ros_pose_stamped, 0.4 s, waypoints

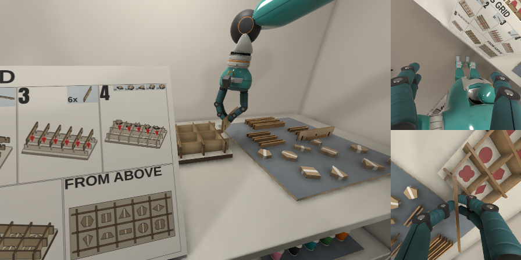R 389 -444 115, 8 2 -100, 96 25 8, 0, tips 0 -8 145, 12 9 146, -12 9 146. L 338 154 454, 0 0 -100, 0 -100 0, 126, tips 0 75 145, 12 -74 147, -12 -74 147. Base. Head -46 25. Camera 171 -66 265, 63 -65 -42, -72 -70 0
right_pose: {position: {x: 0.3895, y: -0.4435, z: 0.1151}, orientation: {x: 0.612, y: 0.790, z: 0.031, w: 0.025}}
right_gripper: {position: 0.0000}
right_thumb: {thumb_x: 0.0000, thumb_y: -0.0082, thumb_z: 0.1449}
right_index: {index_x: 0.0115, index_y: 0.0085, index_z: 0.1464}
right_middle: {middle_x: -0.0115, middle_y: 0.0088, middle_z: 0.1459}
left_pose: {position: {x: 0.3384, y: 0.1539, z: 0.4543}, orientation: {x: -1.000, y: 0.000, z: 0.000, w: 0.001}}
left_gripper: {position: 0.1261}
left_thumb: {thumb_x: 0.0000, thumb_y: 0.0751, thumb_z: 0.1454}
left_index: {index_x: 0.0115, index_y: -0.0741, index_z: 0.1465}
left_middle: {middle_x: -0.0115, middle_y: -0.0741, middle_z: 0.1465}
base: {forward: 0.0000, left: 0.0000, turn_left: 0.000}
head: {pan: -0.798, tilt: 0.438}

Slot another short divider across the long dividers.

right_pose: {position: {x: 0.4765, y: -0.3034, z: 0.1160}, orientation: {x: 0.445, y: 0.895, z: 0.039, w: 0.018}}
right_thumb: {thumb_x: 0.0000, thumb_y: 0.0139, thumb_z: 0.1323}
right_index: {index_x: 0.0115, index_y: -0.0099, index_z: 0.1367}
right_middle: {middle_x: -0.0115, middle_y: -0.0079, middle_z: 0.1371}
left_pose: {position: {x: 0.3383, y: 0.1540, z: 0.4542}, orientation: {x: -1.000, y: 0.000, z: 0.000, w: 0.001}}
head: {pan: -0.797, tilt: 0.437}
